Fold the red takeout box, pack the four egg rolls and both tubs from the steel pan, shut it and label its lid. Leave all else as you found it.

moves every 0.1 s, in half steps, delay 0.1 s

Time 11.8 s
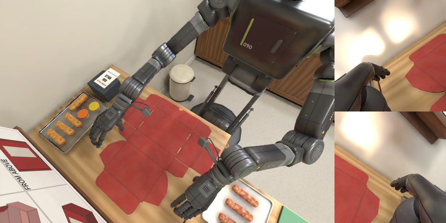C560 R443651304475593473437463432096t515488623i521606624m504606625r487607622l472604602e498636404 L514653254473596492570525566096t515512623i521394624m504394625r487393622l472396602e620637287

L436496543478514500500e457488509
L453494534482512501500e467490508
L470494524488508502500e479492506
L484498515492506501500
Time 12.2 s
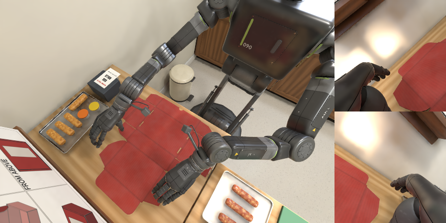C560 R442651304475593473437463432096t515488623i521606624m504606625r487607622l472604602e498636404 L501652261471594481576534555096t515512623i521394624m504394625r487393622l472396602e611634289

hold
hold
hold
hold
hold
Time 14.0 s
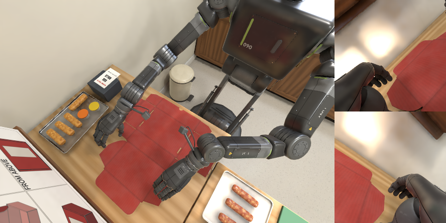C560 R442657303475593472437463432063t515508624i521586625m504586625r488586622l472593608e500638404 L499658262471594480577535554063t515492624i521414625m504414625r488413622l473407608e610636291

Rt500505500i500495500m500495500r500495500l500495501 Lt500495500i500505500m500505500r500505500l500505500
R504496501t500506500m500498500l500497499 Lt500494500m500502500l500503499
Rt499500500i500498500r500498500l499506498 Lt499500500i500502500r500502500l499494498
Rt500504500i500497500m500498500r500499500l499501498 Lt500496500i500503500m500502500r500501500l499499498
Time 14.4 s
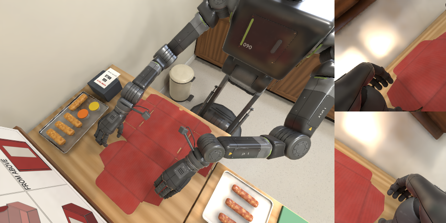C560 R442657303475593472437463432049t515516624i521579626m504581625r488580622l473582611e500638404 L499658262471594480577535554049t515484624i521421626m504420625r488420622l473418611e610636291

Rt500498500i500500499m500499500 Lt500502500i500500499m500501500
Ri500501500 Li500499500
R502504500i500501500l500498500 L502506500i500499500l500502500
R500518500 L500520502
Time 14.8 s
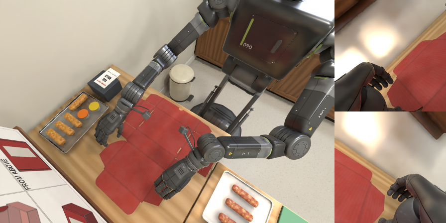C560 R442657303475593472437463432050t515515624i521579625m504579625r488580622l472583609e500638404 L499658262471594480577535554049t515485624i521421625m504421625r488420622l472417609e610636291

R500530500 L500532502
R500532500 L500534502498500500500
R506526499 L497526505
R514512498 L496512511
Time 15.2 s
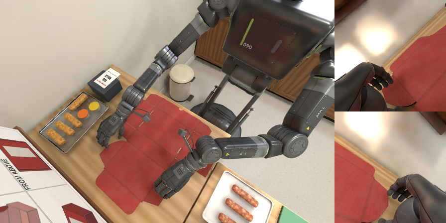C560 R442663303475593472437463432050t515515624i521579625m504579625r488580622l472582609e501640404 L498664262471593479577536553049t515485624i521421625m504421625r488420622l472418609e610638293

R520508497 L495510515
R521508494 L491508518
R527506501500498500500t503495501 L502508526500498500500t504504501
R535506516500494500500 L527508538500494502500t505505501
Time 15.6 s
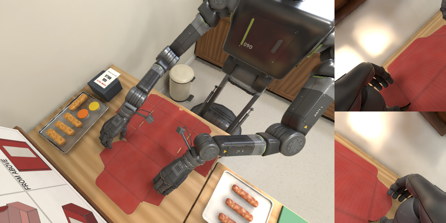C560 R445664302475593472437463432046t513519624i521579625m504579625r488580622l472582609e503641404 L497665265471593479577536553046t512482624i521421625m504421625r488420622l472418609e608638295

R542504529500492500500t504492501e500512545 L547508549500490502500t505507501e537532512
R544504533500492500500t502490501 L552506552502490500500t504510501e539532514
R542506533502490500500t501489501 L550506552502490498500t503512501e534530519
R540506532502490498500t500489500 L549506548500490498500t501512501
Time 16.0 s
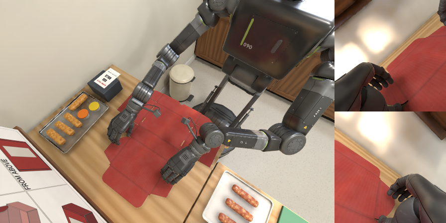C560 R453663308476592470441462429045t516519624i521579625m504579625r488580622l472582609e503643412 L505665274471593478573536558044t517480624i521421625m504421625r488420622l472418609e614644297

R540506532502490498500t500488500 L551506550500490500500t500513501
R540506532500490500500t500488500 L554508552500490498500t499513500
R540506534500490500500t500488500 L556508551502490498500t499514500
R542508533502492500500t499488500 L555508549502492498500t498514500
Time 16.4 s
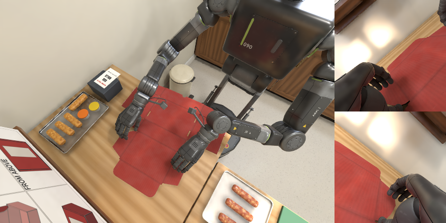C560 R461663314478592469446462425048t516516624i521579625m504579625r488580622l472582609e503645420 L515665284473593475569537563046t517482624i521421625m504421625r488420622l472418609e620650302

R533510527502494500500 L543508537500494498500t498514500e527516514
R519510515 L523510518500496498500
R507502505t500489500 L509500503t497513500
R504486501502498498500t500488501 L502482498t497513500
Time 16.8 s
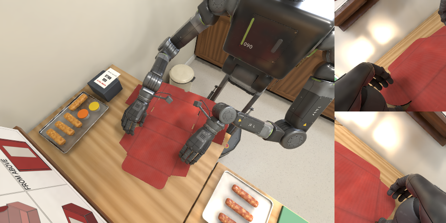C560 R466663318480593468449462423050t515514624i521579625m504579625r488580622l472582609e504645427 L522664290474593475566536566050t517486624i521421625m504421625r488420622l472418609e625653305

R506466501500486500500 L482462487505510491500t497511500
R508446501496466503500t500495500 L448446468511524482500t499501500
R511436502494452503500t500505500 L425438456516534475500t500492500
R513436502494446501500t500509500 L415436454517540471500t501490500
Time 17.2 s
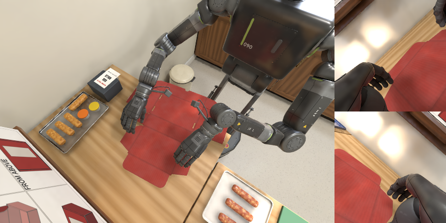C560 R467656318484592465462461416060t515504625i521579625m504579625r488580622l472582609e500641429 L515657286481596482576526560060t514496624i521421625m504421625r488420622l472418609e618648300

R513438502492446499500t500509500 L417438455518540473500t501492500
R513440502492450499500 L424442458518536475500
R513446502494456501500 L435448465517530479500t500498500
R510466500496474501500 L462466482510520488500
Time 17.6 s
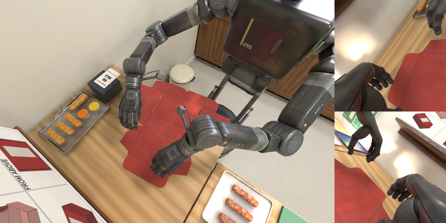C560 R470643318500590457498457410051t515513625i521579625m504579625r488580622l472582609e489625434 L497644277500600499593500536050t515486624i521421625m504421625r488420622l472418609e593622292

hold
L504498499
hold
hold
